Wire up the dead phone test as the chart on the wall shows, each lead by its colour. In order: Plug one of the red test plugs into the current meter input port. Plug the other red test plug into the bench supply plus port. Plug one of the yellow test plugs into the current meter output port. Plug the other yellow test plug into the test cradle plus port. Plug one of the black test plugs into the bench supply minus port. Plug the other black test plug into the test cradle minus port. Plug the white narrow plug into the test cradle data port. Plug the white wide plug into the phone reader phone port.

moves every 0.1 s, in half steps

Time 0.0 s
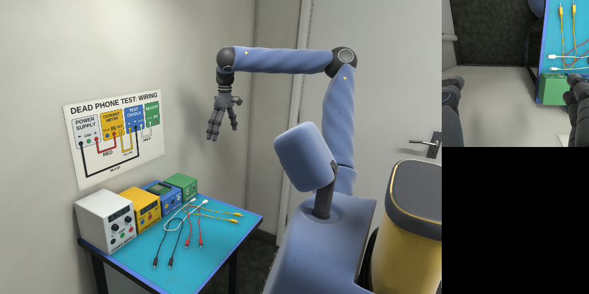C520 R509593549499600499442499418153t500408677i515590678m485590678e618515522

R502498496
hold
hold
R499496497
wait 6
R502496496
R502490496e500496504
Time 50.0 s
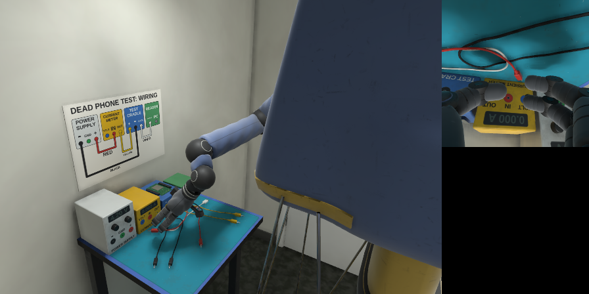C520 R455651461444580523460498408023t500477659i515522660m485522660e553580547

Re448464508
Re444458508
Re439450508
Re433442507
Re430434506
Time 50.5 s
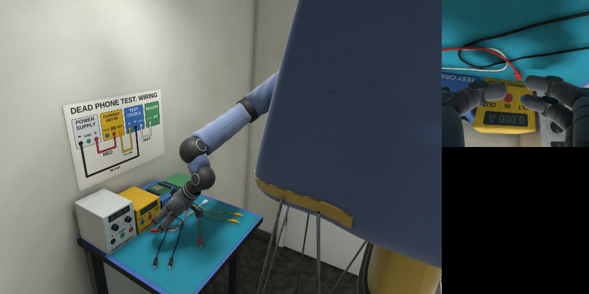C520 R455651461444579523460498408023t500477659i515522660m485522660e536567549

Re426428504
Re421422500
Re421418495
Re422414489
Re424416483
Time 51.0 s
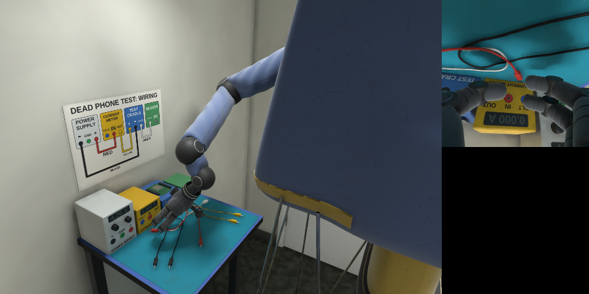C520 R455652461444579523460498408023t500477659i515522660m485522660e516547547

Re450442489
hold
hold
hold
R499498497498500495500t500501500i500499500
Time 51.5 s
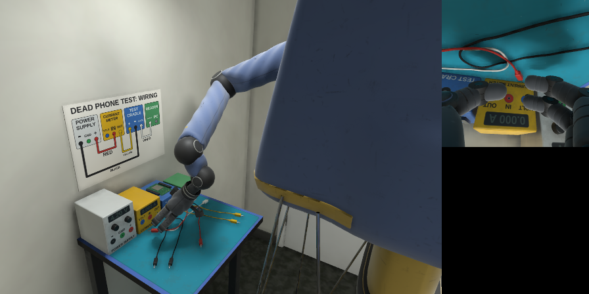C520 R455652462445580523460499408023t500477659i515522660m485522660e509540545

R495498498497498488500t500503499i500498500m500498500
R492498499495494482500t500501500i500499500m500499500e496464514
R490500498493494481500t500503499i500498499m500498499
R491504500492494479500t500500501i500500501m500499500
R493504501493492477500i500500501
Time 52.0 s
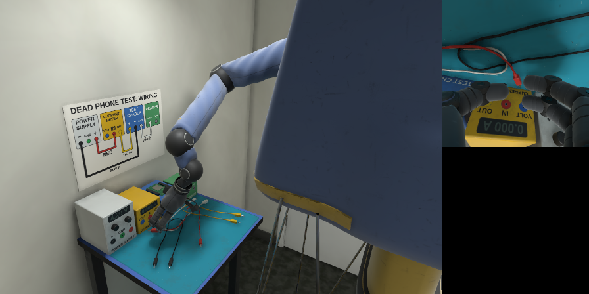C520 R453653462458589516464500407019t500479658i515520660m485520659e508534548

R490504502492492474500m500500501
R489506500492492474500t500499500
R489508500492492474500e497482503
R489506500490492474500
R489504500492492474500
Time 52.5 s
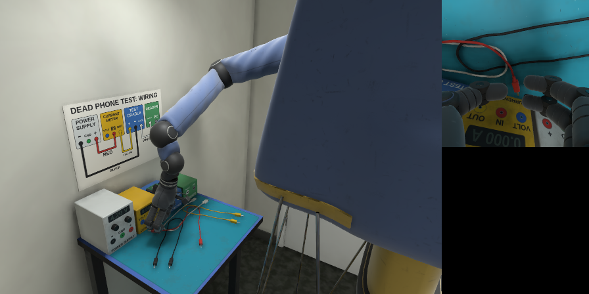C520 R450656462479597507471501404020t500478659i515521661m485521660e507529548

R491506500492494474500
R489504500493494477500
R490504502494494480500
R493504501495494482500
R495506502496496485500
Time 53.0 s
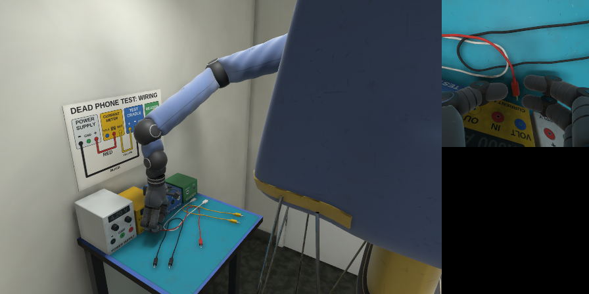C520 R449658463497600501477500403020t500478659i515521661m485521660e504528546

R496506500
R498508499499500497500
R499510497
R499512497
R498512499
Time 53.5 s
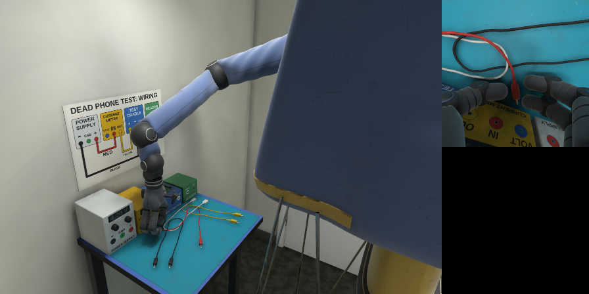C520 R448660463500600500478500403020t500478659i515521661m485521660e503530544

R498512499
R498510499e497502497
R498508499
R500504500
hold
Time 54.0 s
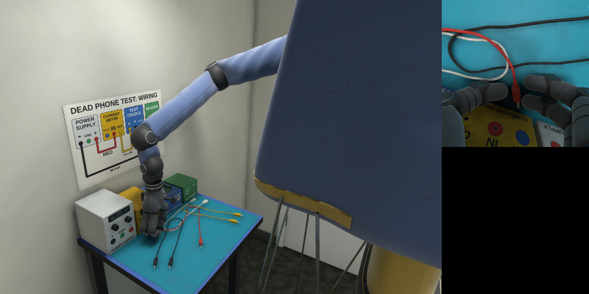C520 R448663464500600500477500403020t500478659i515521661m485521660e503531544

hold
hold
R499500497500498500500
R499502497500496500500
R501502498500496500500
R503502499500494500500
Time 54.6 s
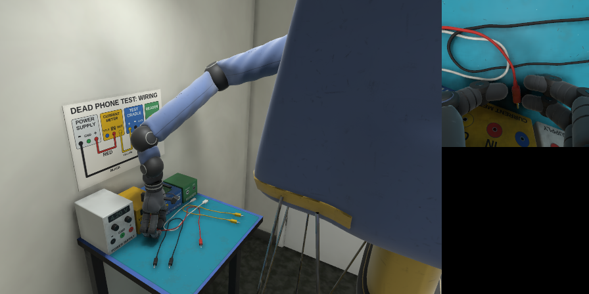C520 R447664464500600499480499402020t500478659i515521661m485521660e503531544

R503502499
R501502498500496500500
hold
hold
hold
Rt500505500i500494500m500495500
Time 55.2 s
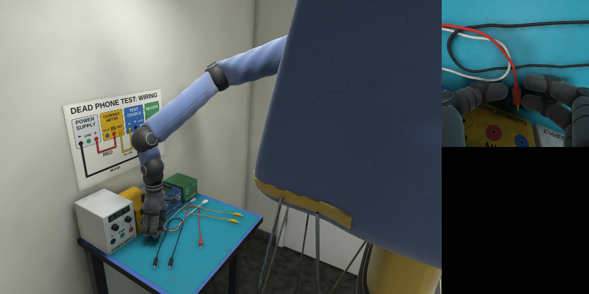C520 R448665464500600499483499402020t500478659i515521661m485521660e503531544

hold
Rt500505500i500494500m500495500
Rt500504500i500494500m500495500
Ri500494500m500495500
Rt500498499i500494499m500500499
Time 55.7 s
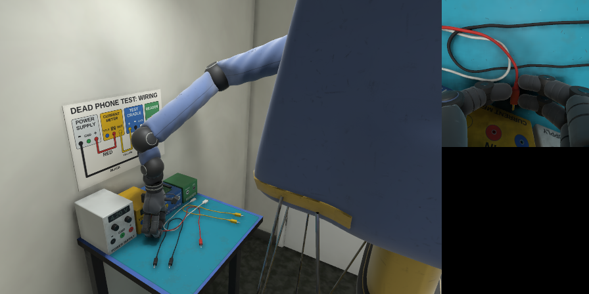C520 R448665464500600499483499402007t500484659i515512661m485514661e503531544

Rt500501499i500498499m500498499
Rt500504498i500497498m500496498
hold
hold
R502494496
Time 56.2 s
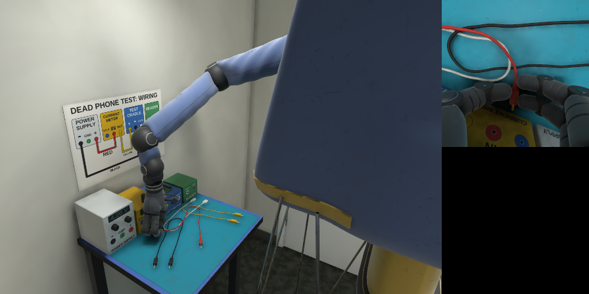C520 R448665464500600499483499402006t500484659i515511661m485514660e503531544

R502490496
R502484496
R501482498
R501484498
R502488496
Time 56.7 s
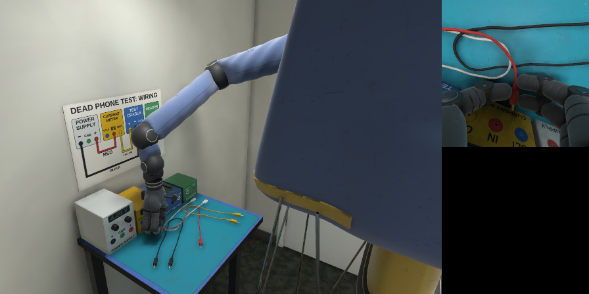C520 R448662464500600499482499402006t500484659i515511661m485514660e503530544

R502490496502504501500
R502490496502510501500
R503490499501514498500
R502488501501516498500
R502488501500518500500
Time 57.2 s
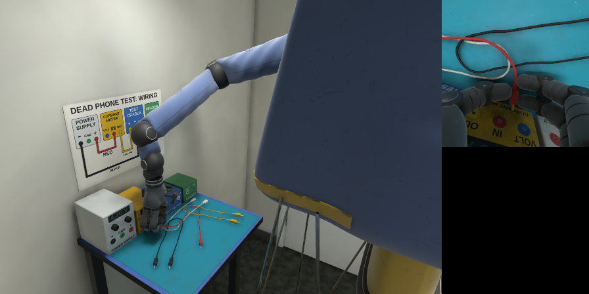C520 R448659464500600500473500404006t500484659i515511661m485514660e503529545

R502488501500520500500
R504486500500520500500
R503486499500520500500
R503488499500518500500
R502488501500516500500
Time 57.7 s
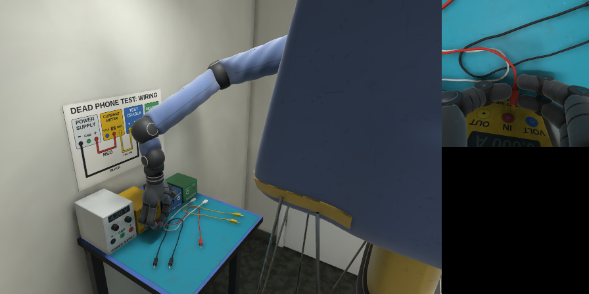C520 R449657465500600499456499410006t500484659i515511661m485514660e505530546

R502488501500514500500e503494503
R501492498500512500500
R499494497500508500500
hold
hold
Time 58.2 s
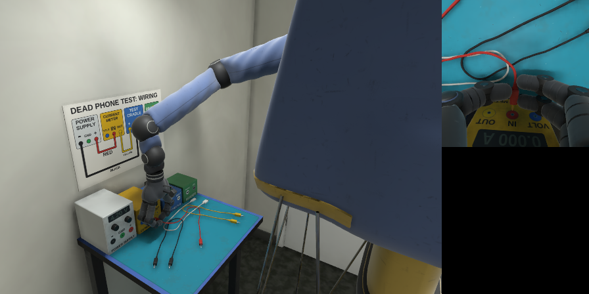C520 R449655465500600499449499414006t500484659i515511661m485514660e506529547

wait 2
R501498498502500501500
R499498497
R497500497503498503500
R496500498
R498498499503498503500
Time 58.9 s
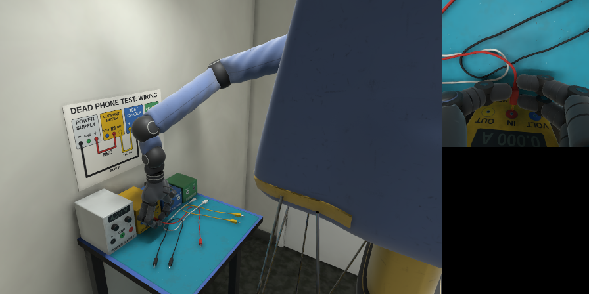C520 R448655465498600501449500414006t500484659i515511661m485514660e505529547

R498498499
R498498499501500503500
R497498501501500503500
hold
hold
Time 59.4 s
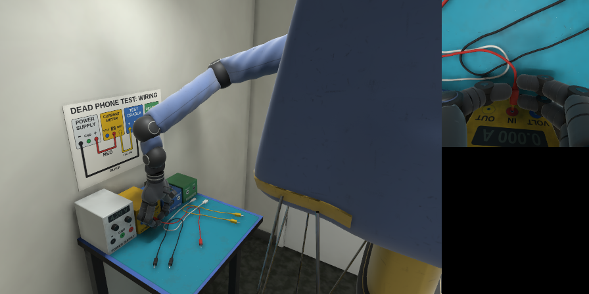C520 R448655466496600502450500414006t500484659i515511661m485514660e506529547

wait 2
R501498498
R500498500
R497498501
R496496500
R496496500
hold
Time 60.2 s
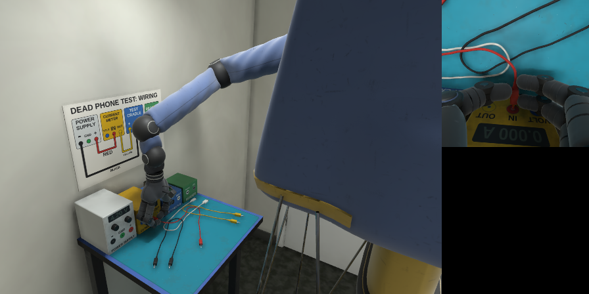C520 R447655466496600502450500413006t500484659i515511661m485514660e506529547

R498496499
R497496501
R497498501
hold
hold
R498498499
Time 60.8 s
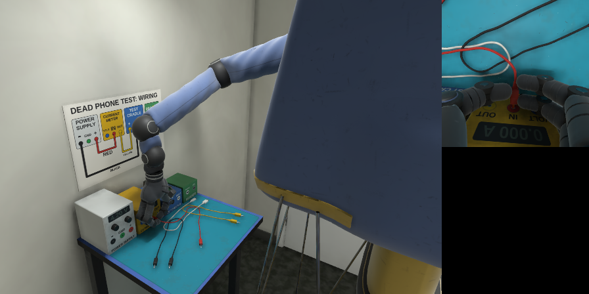C520 R446655467496600502450500413006t500484659i515511661m485514661e506529547

R497498501
R495498502
R495498502
R495498502
R496498500
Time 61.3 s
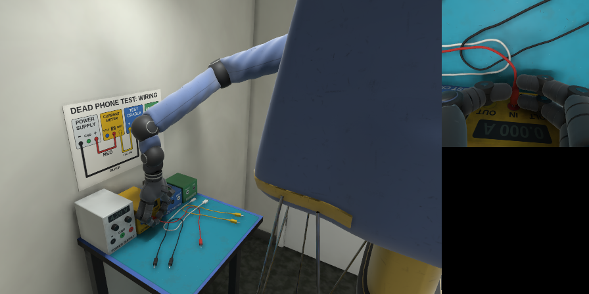C520 R446655467496600502450500414006t500484659i515511661m485514661e506529547

hold
hold
R496496500
hold
R495498502
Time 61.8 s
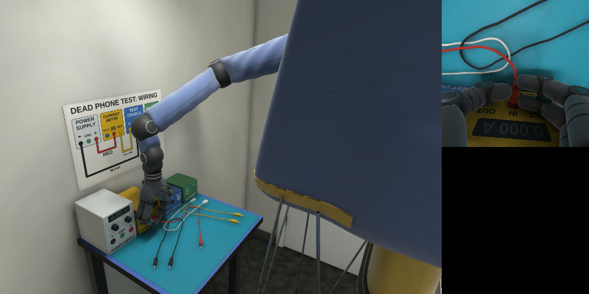C520 R445655468496600502450500414006t500484659i515511660m485514661e506529547

hold
R496498500
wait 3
Ri500498499
Rt500500499i500502499m500500499
Rt500498500i500506500m500503500
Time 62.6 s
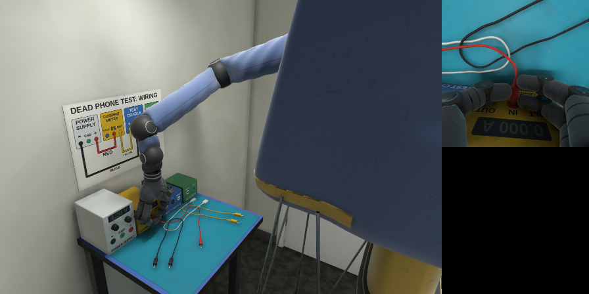C520 R445655468496600502450499414007t500483659i515511660m485514660e506529547

Rt500497500i500507500m500504500
Rt500497500i500506500m500504500
Ri500503500
Rm500503500
Rm500503500
hold
Rt500501500
